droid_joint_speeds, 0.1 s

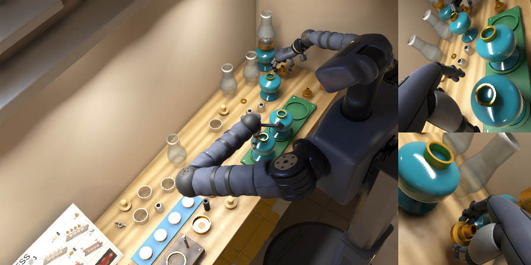R joints 56 47 -77 43 119 -42 -64, 625 -427 59, 0 0 -100, 81 58 0, 37, tips 15 21 124, 23 73 125, 6 74 125, -10 40 59, -21 40 53. L joints 62 32 -92 118 35 -59 45, 418 -10 155, 1 2 -100, -65 76 1, 96, tips 15 12 123, 23 -106 124, 6 -106 125, -10 -41 64, -22 -39 59. Torso joints 857. Base. Camera -246 708 1479, 50 -34 -79, -68 -73 -11

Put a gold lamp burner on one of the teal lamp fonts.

[0.33, 0.27, 0.02, 0.39, -0.05, -0.66, -0.32, 0.77, 0.000, 0.000, 0.000, 0.000, 0.000, 0.000, 0.000, 0.000, 0.000, 0.000, 0.000, 0.000, 0.000, 0.000, 0.000, 0.13, 0.19, -0.08, -0.41, 0.22, 0.41, -0.19, 0.00, 0.000, 0.000, 0.000, 0.000, 0.000, 0.000, 0.000, 0.000, 0.000, 0.000, 0.011, -0.005, 0.000, 0.000, 0.000, 0.001, 0.000, 0.000, 0.00]
